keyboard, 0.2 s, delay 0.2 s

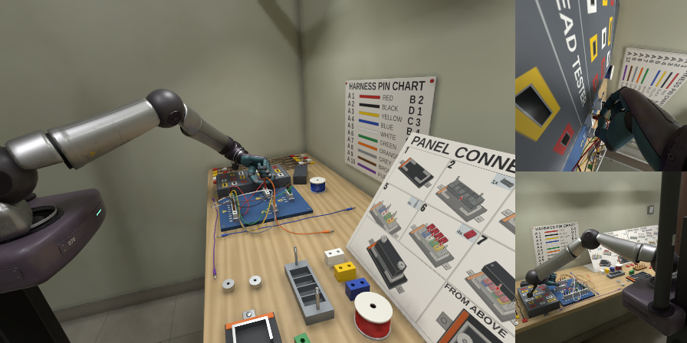R -16 351 790, 15 57 -81, 98 0 18, 0, tips 17 41 105, 18 56 108, 6 45 63, -10 43 56, -22 42 51. Base. Camera 405, -4 35 94, 99 12 0

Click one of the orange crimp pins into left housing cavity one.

> a2 f1 w2
